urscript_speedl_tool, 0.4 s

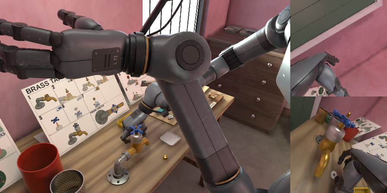R -46 691 718, -3 100 -3, -90 -4 -44, 21, tips 17 20 108, 26 72 109, 6 44 75, -13 40 67. L -158 96 332, -86 -17 49, 49 2 87, 96, tips 17 13 122, 29 -106 123, 6 -107 125, -18 -107 121. Base. Camera 721, 0 55 84, 100 0 0

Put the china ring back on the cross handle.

speedl(in_tool([-0.001, -0.003, 0.038, 0.06, -0.01, -0.03]), a=5) # right
rq_move(197) # right
set_thumb([0.000, 0.000, 0.000]) # right
set_index([0.000, 0.000, 0.000]) # right
set_middle([0.000, 0.000, 0.000]) # right
set_ring([0.000, 0.000, 0.000]) # right
speedl(in_tool([0.000, 0.000, 0.000, 0.00, 0.00, 0.00]), a=5) # left
rq_move(0) # left
set_thumb([0.000, 0.000, 0.000]) # left
set_index([0.000, 0.000, 0.000]) # left
set_middle([0.000, 0.000, 0.000]) # left
set_ring([0.000, 0.000, 0.000]) # left
set_base([0.000, 0.000, 0.000])
